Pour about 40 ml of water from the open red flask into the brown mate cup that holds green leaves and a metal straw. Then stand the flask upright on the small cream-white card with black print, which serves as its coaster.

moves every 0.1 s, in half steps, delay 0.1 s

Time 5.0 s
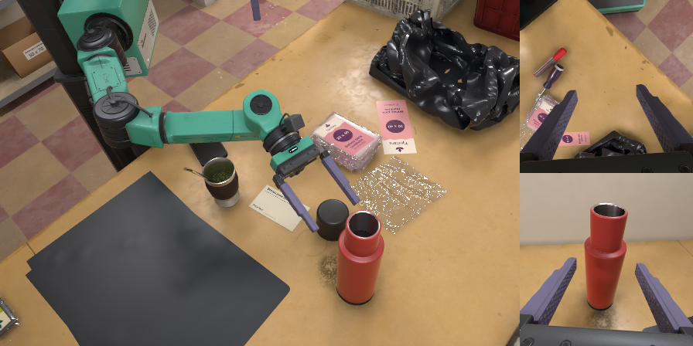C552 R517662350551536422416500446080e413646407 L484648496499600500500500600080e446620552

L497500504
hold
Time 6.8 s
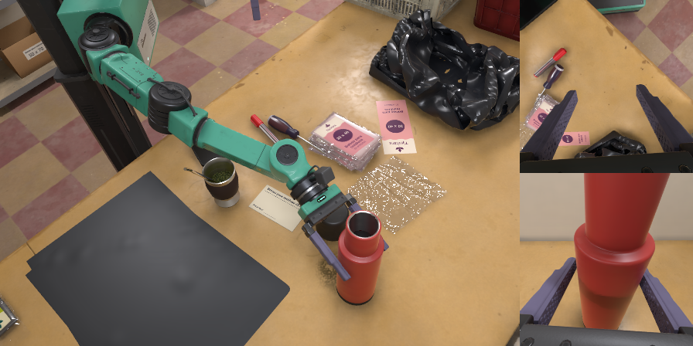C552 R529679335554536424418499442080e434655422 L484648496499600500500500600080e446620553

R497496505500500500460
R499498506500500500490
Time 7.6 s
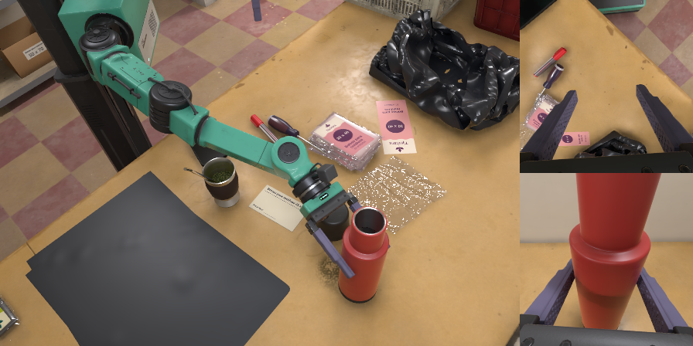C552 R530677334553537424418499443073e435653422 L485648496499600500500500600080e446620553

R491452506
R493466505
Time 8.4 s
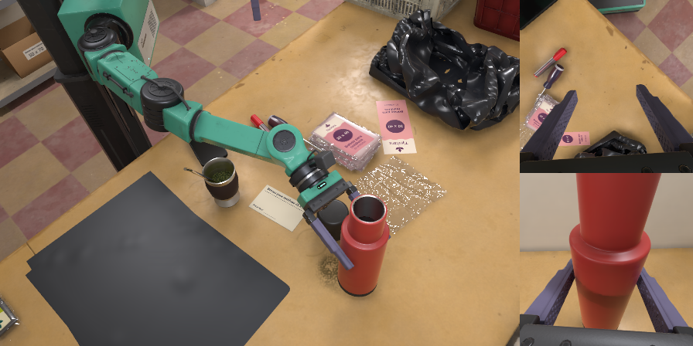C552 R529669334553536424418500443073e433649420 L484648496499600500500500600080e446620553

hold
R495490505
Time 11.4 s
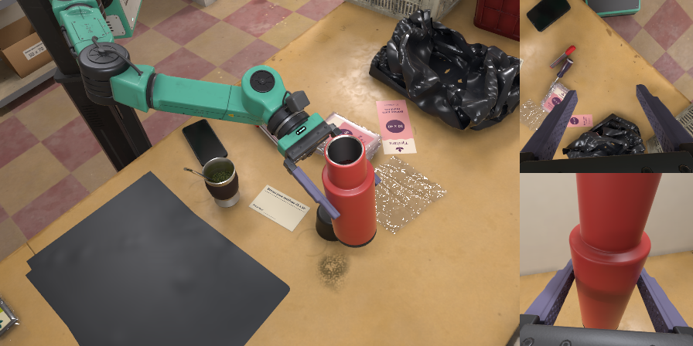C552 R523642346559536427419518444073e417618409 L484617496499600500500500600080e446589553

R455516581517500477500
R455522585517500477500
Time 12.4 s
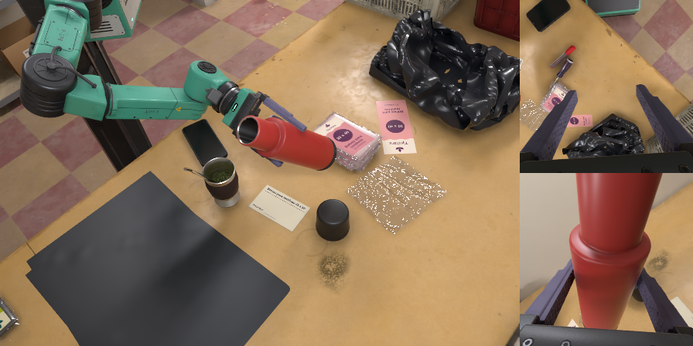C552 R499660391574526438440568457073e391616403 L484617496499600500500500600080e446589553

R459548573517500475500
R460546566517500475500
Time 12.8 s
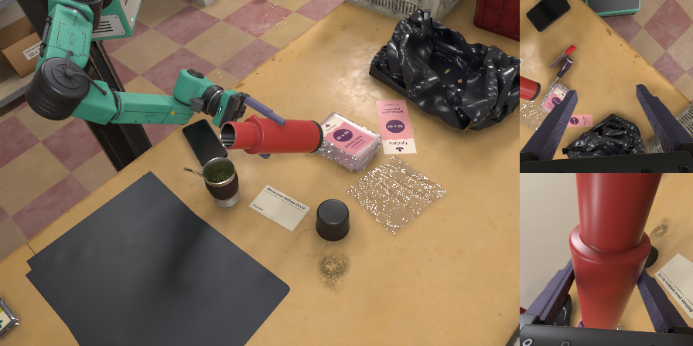C552 R490671406578520441454582467073e394619403 L484617496499600500500500600080e446589553

R477534542517500477500
R484526531516500479500
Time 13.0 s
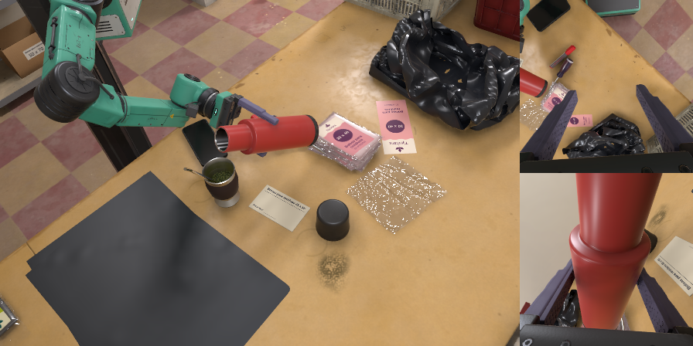C552 R487676411580517442461588472073e397622404 L484617496499600500500500600080e446589553

R487518522514500480500e525516507
R491510515512500482500e519512506
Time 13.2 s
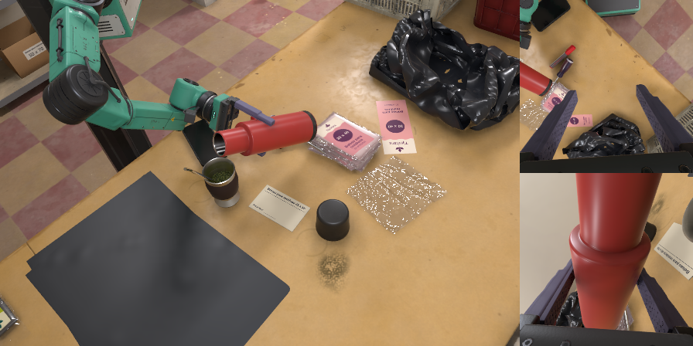C552 R486679413581514443468592477073e400625405 L484617496499600500500500600080e446589553

R496504511511500484500e515510505
R497502505511500488500
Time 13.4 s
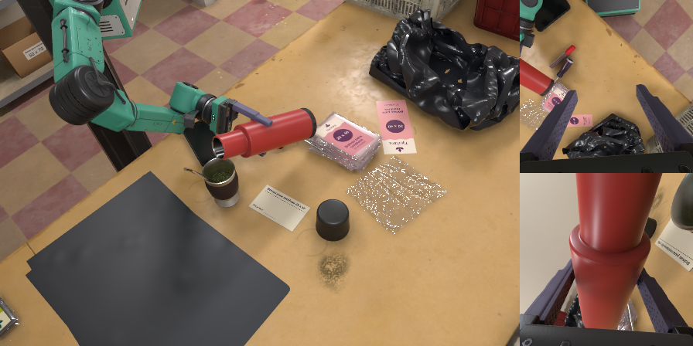C552 R486680415582511443474595481073e402626405 L484617496499600500500500600080e446589553

R498498502508500489500
R498496502506500489500
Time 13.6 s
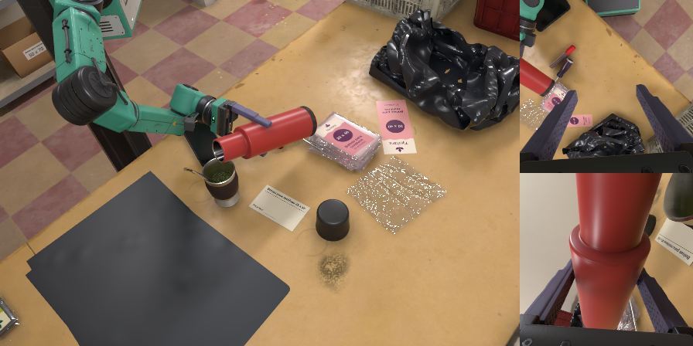C552 R486681415582510444478596485073e403627406 L484617496499600500500500600080e446589553

R497494504504500491500
R497494504503500495500
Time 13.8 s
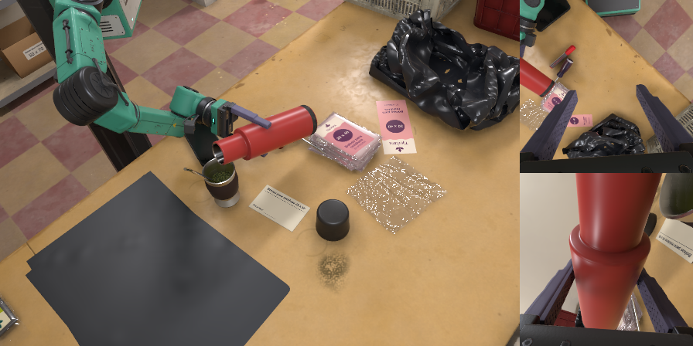C552 R486681415582508444481597486073e404627406 L484617496499600500500500600080e446589553

R498494502503500495500
hold
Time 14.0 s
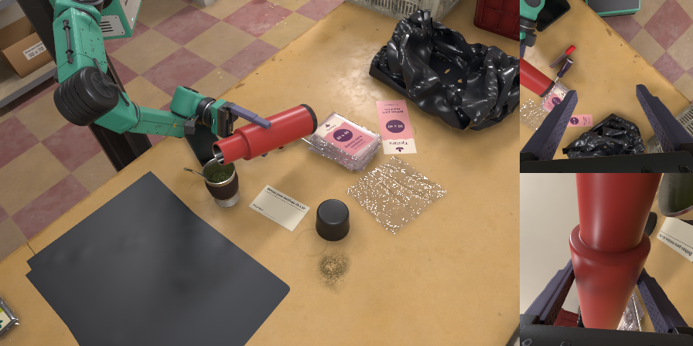C552 R486681415582508444482598488073e404627406 L484617496499600500500500600080e446589553

R500494502
hold
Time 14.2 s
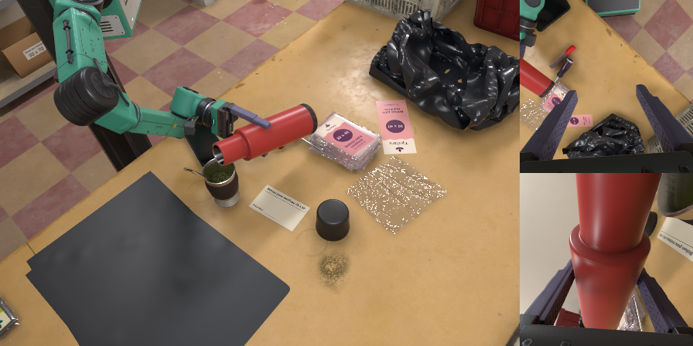C552 R486681415583508444483598488073e404627406 L484617496499600500500500600080e446589553

hold
hold
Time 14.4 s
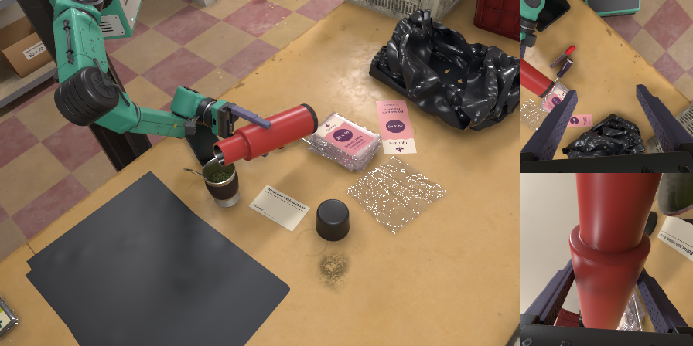C552 R486681415583508444483598488073e404628406 L484617496499600500500500600080e446589553

hold
hold
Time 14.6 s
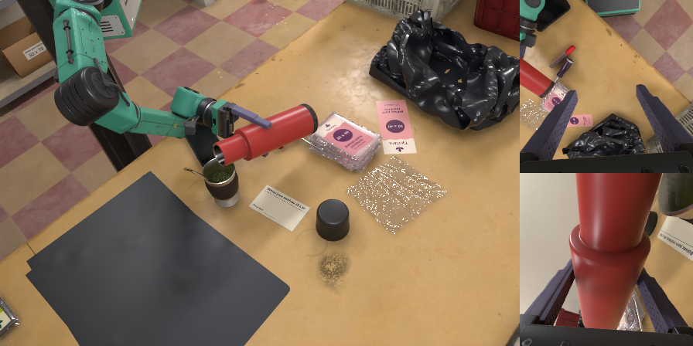C552 R486681415583508444483598488073e404628406 L484617496499600500500500600080e446589553

hold
hold
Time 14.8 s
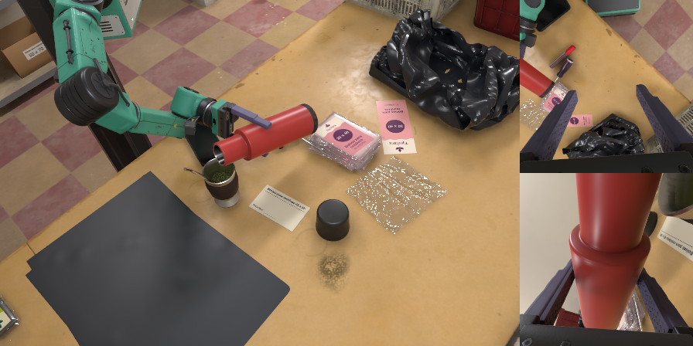C552 R486681415583508444483598488073e404628406 L484617496499600500500500600080e446589553

hold
hold
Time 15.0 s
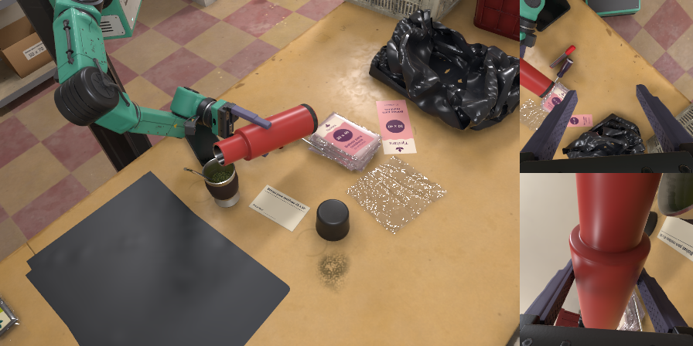C552 R486681415583508444483598488073e404628406 L484617496499600500500500600080e446589553

hold
hold
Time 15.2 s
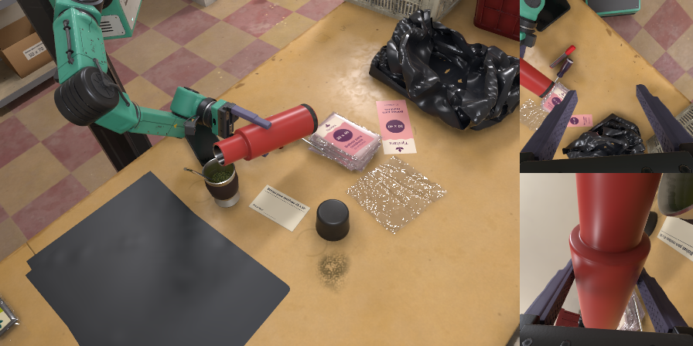C552 R486681415583508444483598488073e404628406 L484617496499600500500500600080e446589553

R497494504501500496500
R498492502503500495500
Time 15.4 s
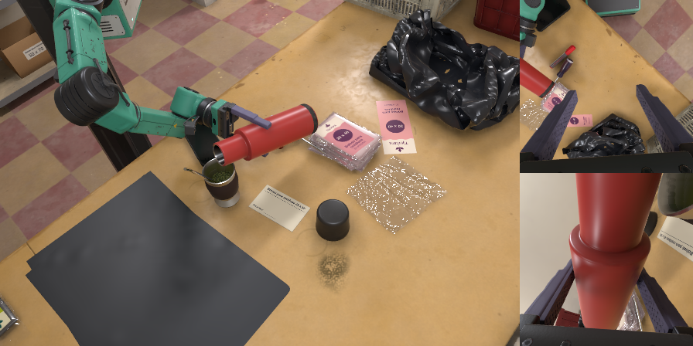C552 R486681415583508444483598488073e404628406 L484617496499600500500500600080e446589553

R496490499505500493500
R496488499506500491500
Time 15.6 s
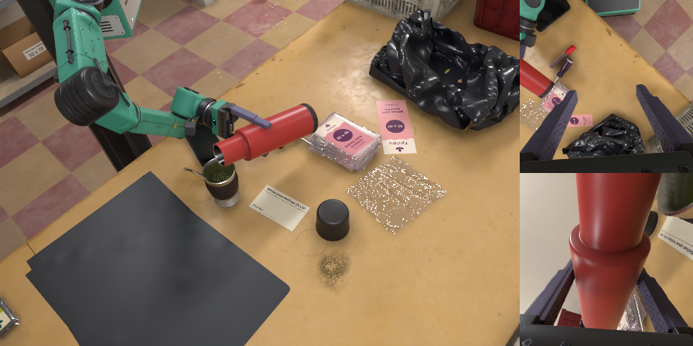C552 R486681415583507444484598489073e404628406 L484617496499600500500500600080e446589553

R496488501504500491500
R497490504504502493500
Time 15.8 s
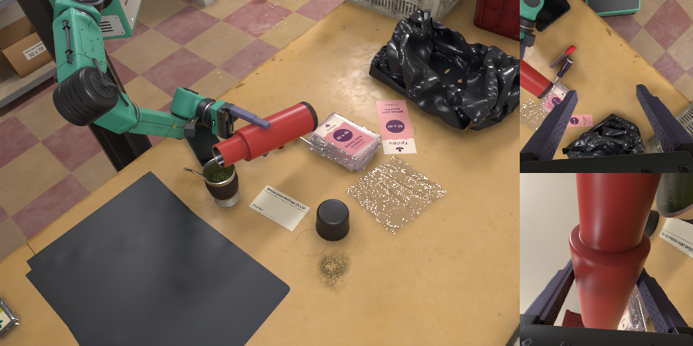C552 R486680414583506444487599491073e403627406 L484617496499600500500500600080e446589553

R497490504503502495500
R497490504503500495500
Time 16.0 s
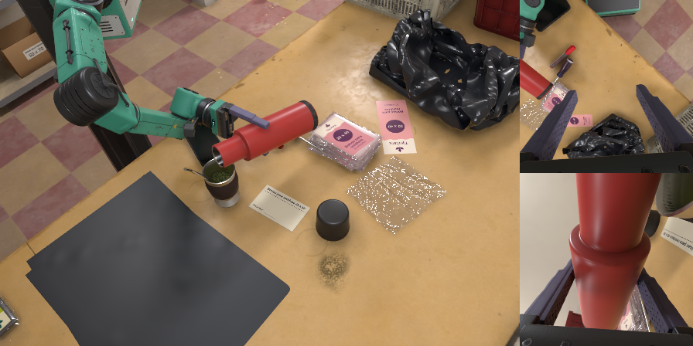C552 R486680414582505444488599492073e404628406 L484617496499600500500500600080e446589553

R498490502
R498492502501500496500
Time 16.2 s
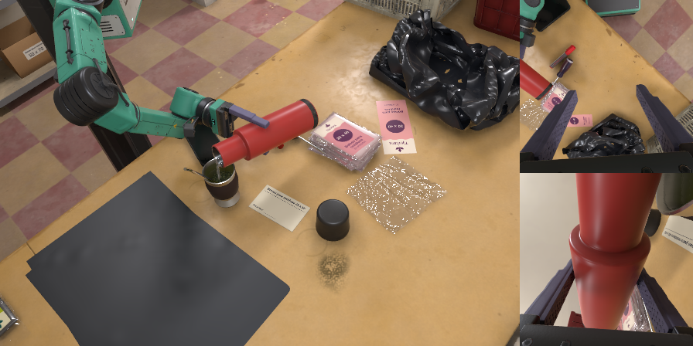C552 R486679414583505444490599493073e404627406 L484617496499600500500500600080e446589553

R497492504501500496500
hold
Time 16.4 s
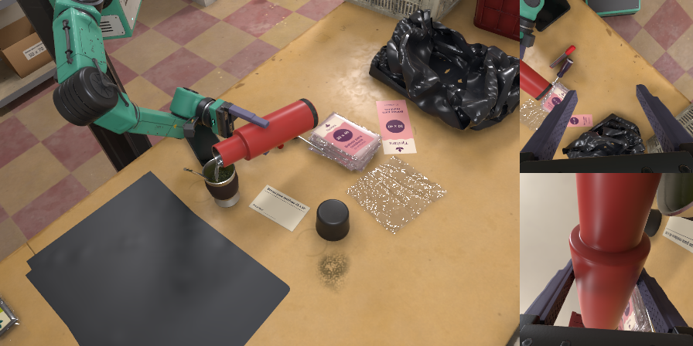C552 R486679414583504444490599493073e404627406 L484617496499600500500500600080e446589553

R499492504
R500492502501500496500
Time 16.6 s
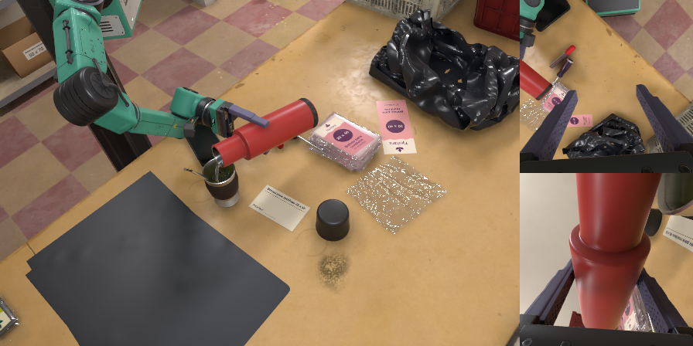C552 R486679414583504444490599493073e404627406 L484617496499600500500500600080e446589553

hold
hold
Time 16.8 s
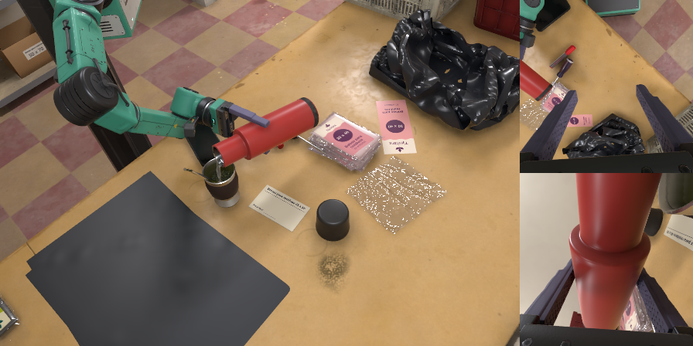C552 R486679414583504444491599494073e404627406 L484617496499600500500500600080e446589553

hold
hold
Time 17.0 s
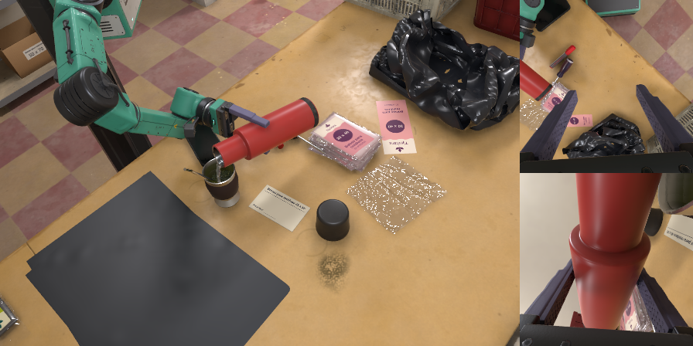C552 R486679414583504444491599494073e404628406 L484617496499600500500500600080e446589553

hold
R497494504503500496500
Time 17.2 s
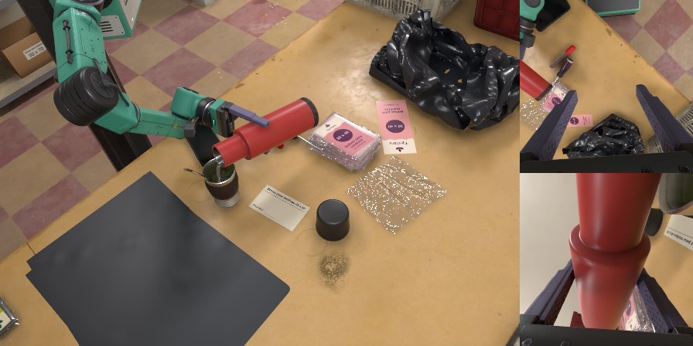C552 R486679414583504444491599494073e404628406 L484617496499600500500500600080e446589553

hold
hold
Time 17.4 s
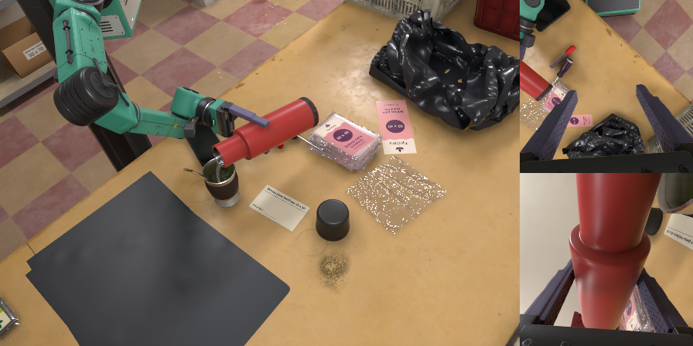C552 R486679414583504444492600495073e404628406 L484617496499600500500500600080e446589553

R497494504498500500500
R497502504495500503500
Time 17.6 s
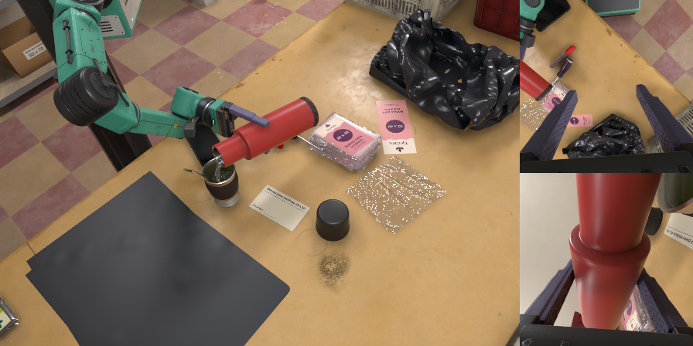C552 R486679415583504444491599494073e404628406 L484617496499600500500500600080e446589553

R498506502492500509500
R498502502486500518500
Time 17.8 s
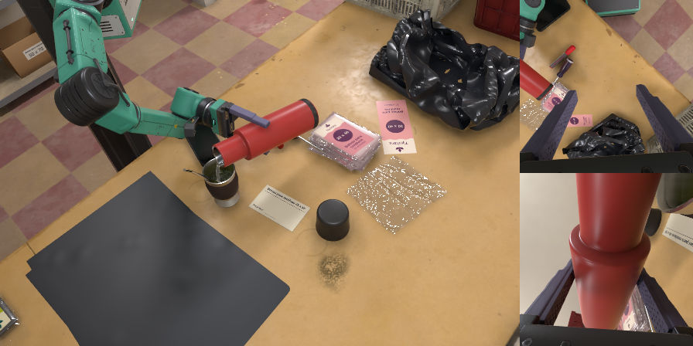C552 R486679415583505444490599493073e404628406 L484617496499600500500500600080e446589553

R500490502483500523500
R498476502481500525500
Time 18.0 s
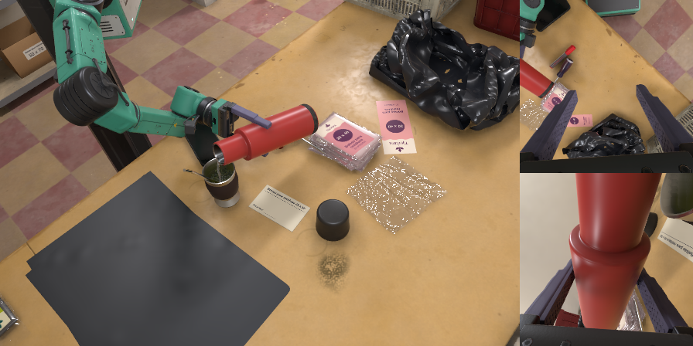C552 R486681414582509443479597486073e404627406 L484617496499600500500500600080e446589553

R495466503481500525500
R496460499479500524500
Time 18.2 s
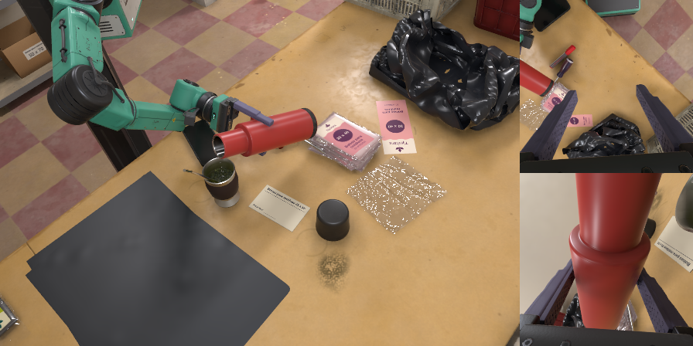C552 R486678414580515442468592479073e402625405 L484617496499600500500500600080e446589553

R495460495478498526500
R498460489478498526500
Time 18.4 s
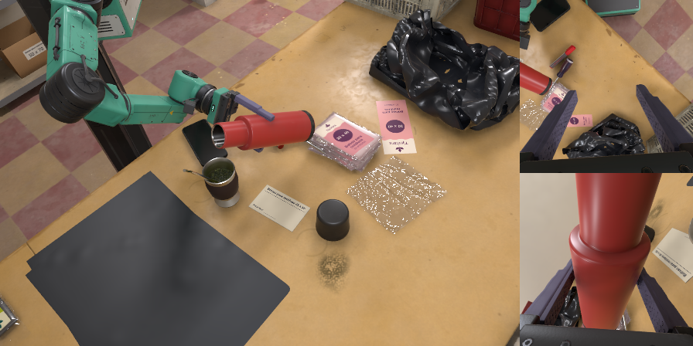C552 R486675414579519441457586471073e399623404 L484617496499600500500500600080e446589553

R499468485479500524500
R502480480479500522500
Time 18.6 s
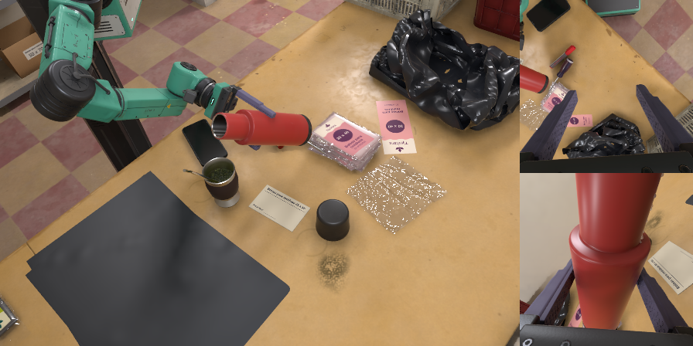C552 R486671412576524440448577464073e396621404 L484617496499600500500500600080e446589552

R505490476482500521500
R505492476484500519500
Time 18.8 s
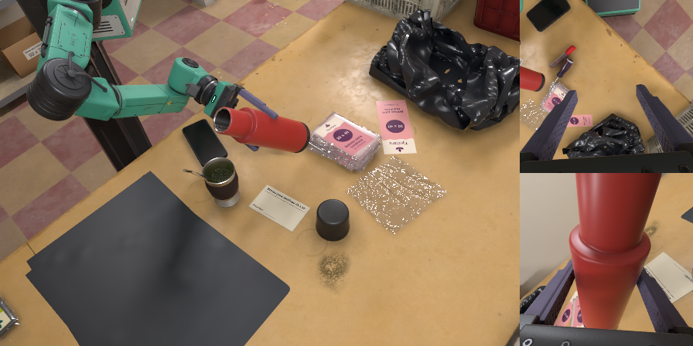C552 R486670409574526438440569458073e395620403 L484617496499600500500500600080e446589552

R502492480487500516500
R501492486490500510500
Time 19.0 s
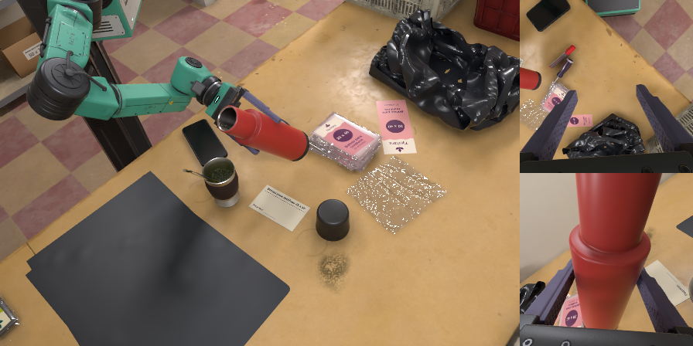C552 R487670406571529436435561455073e394620403 L484617496499600500500500600080e446589552

R500492492495500507500
R500492498497500504500
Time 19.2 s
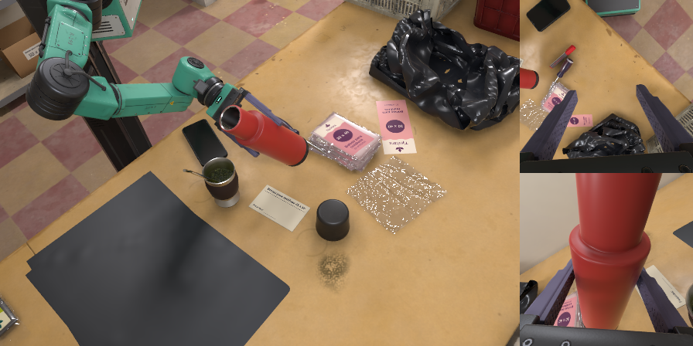C552 R488670405570530435432556453073e394619403 L484617496499600500500500600080e446589553

hold
R497494504
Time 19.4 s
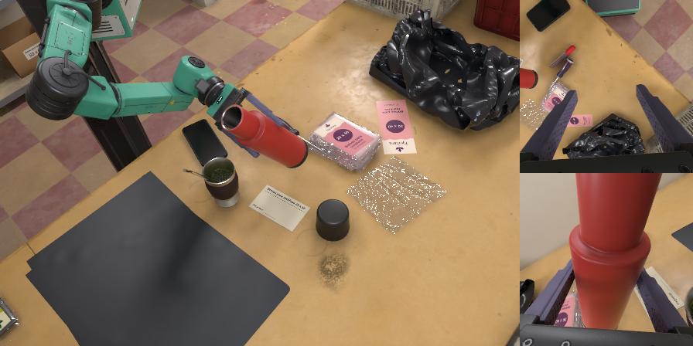C552 R488670404569530435431555452073e394619403 L484617496499600500500500600080e446589553

hold
hold
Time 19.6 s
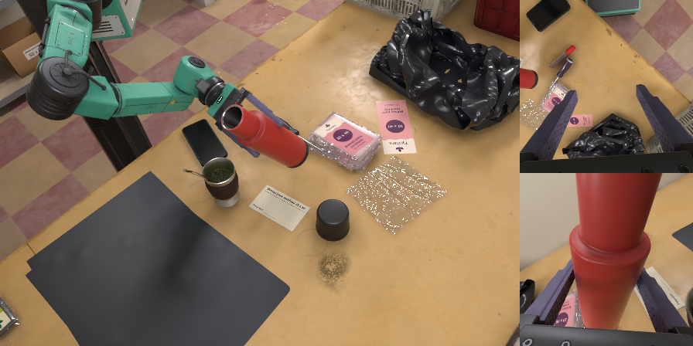C552 R488670404570530435431555452073e394619403 L484617496499600500500500600080e446589553

hold
hold
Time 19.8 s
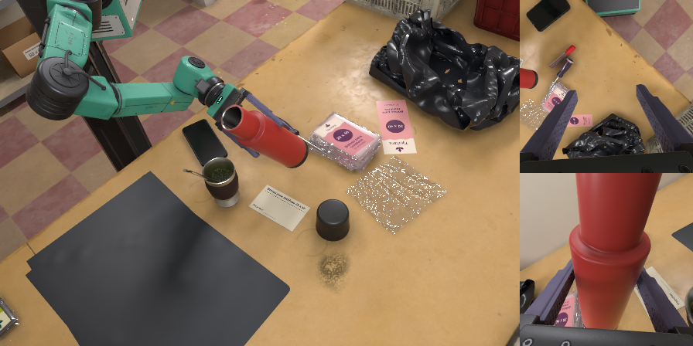C552 R488670404570530435431555452073e394619403 L484617496499600500500500600080e446589553

hold
hold
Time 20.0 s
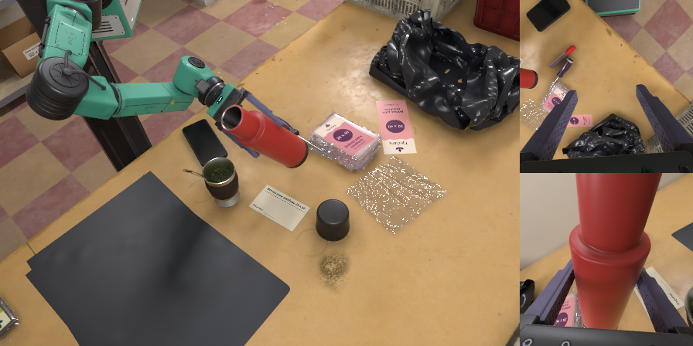C552 R488670404570530435431555452073e394619403 L484617496499600500500500600080e446589553

hold
hold
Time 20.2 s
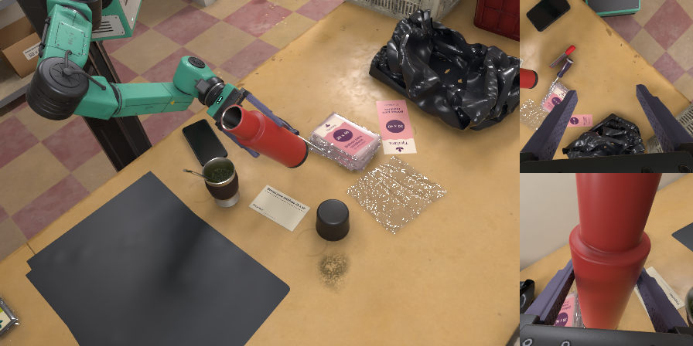C552 R488670404570530435431555452073e394619403 L484617496499600500500500600080e446589553

hold
hold
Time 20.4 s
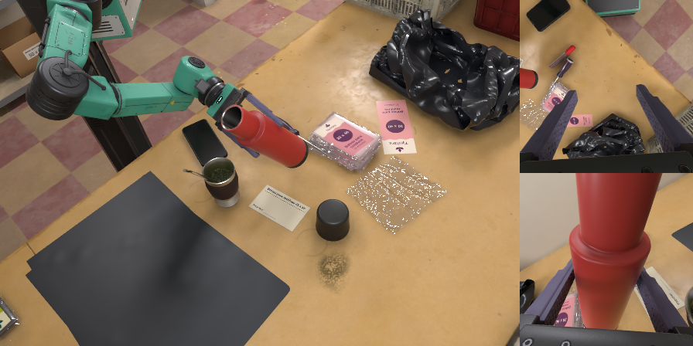C552 R488670404570530435431555452073e394619403 L484617496499600500500500600080e446589553

hold
hold
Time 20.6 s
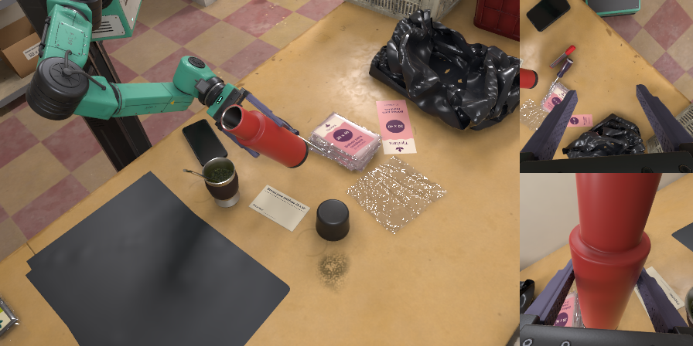C552 R488670404570530435431555452073e394619403 L484617496499600500500500600080e446589553

hold
hold
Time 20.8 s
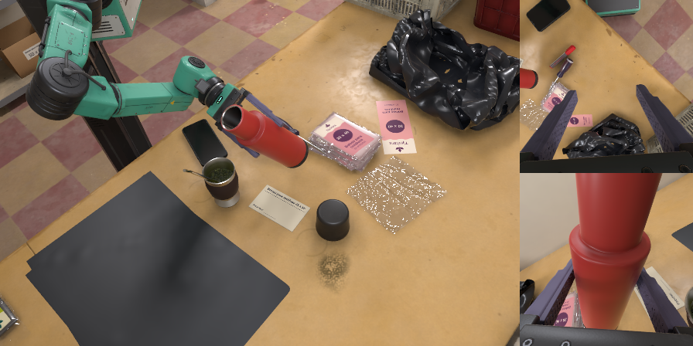C552 R488670404570530435431555452073e394619403 L484617496499600500500500600080e446589553

hold
R498494498497500504500
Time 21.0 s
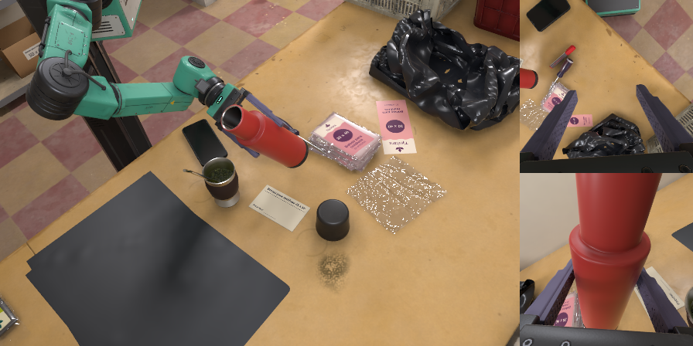C552 R488670404570530435431555452073e394619403 L484617496499600500500500600080e446589553

R500494490492500509500
R502494482487500512500
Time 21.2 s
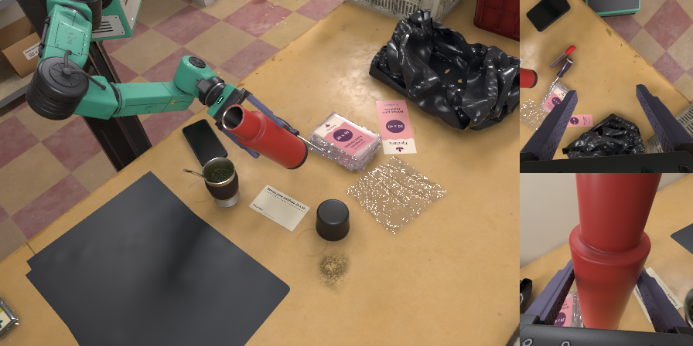C552 R488670403569531434430552451073e394619403 L484617496499600500500500600080e446589553

R505496476484500517500
R504496470483500525500
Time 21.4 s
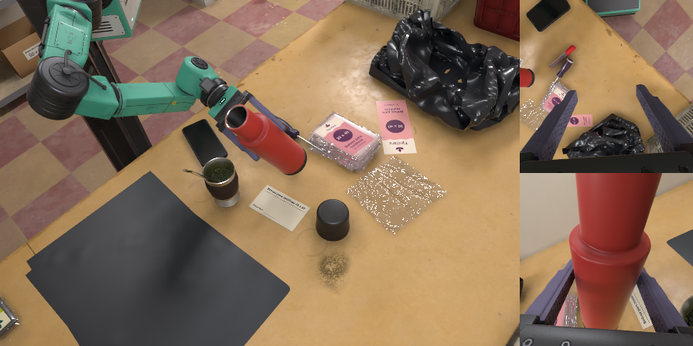C552 R489670401567532432427545449073e394619403 L484617496499600500500500600080e446589553

R504494468480498527500
R505494466478498526500
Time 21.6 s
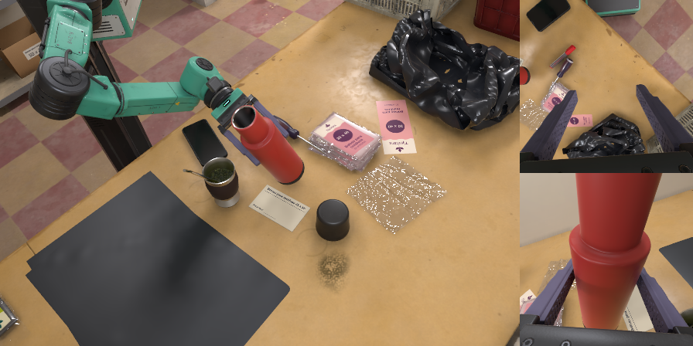C552 R489670398564534431423535447073e395619403 L484617496499600500500500600080e446589553

R502496468480500527500
R504502472483500523500
